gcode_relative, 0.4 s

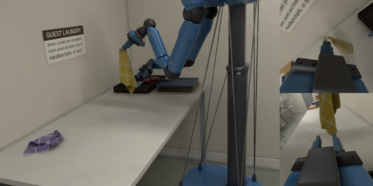R 550 -129 157, 3 98 -21, 100 -3 0, 40. L 564 64 388, 81 0 -59, -45 -65 -61, 2. Base. Camera -262 1768 601, 39 -88 -27, -92 -38 -8

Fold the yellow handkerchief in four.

T2 G91 G1 X0.0 Y0.0 Z0.0 A0.0 B0.0 C0.0 S0.0
